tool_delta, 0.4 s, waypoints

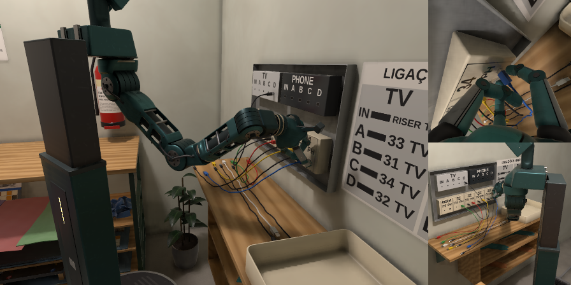R 282 270 715, 61 74 28, -70 67 -26, 32, tips 0 29 107, 19 11 153, -19 11 152. Base. Camera 493, 0 30 95, 100 -1 0

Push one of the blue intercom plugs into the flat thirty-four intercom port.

R498508495500500500499t500500499i500501500m500500500 B500500500
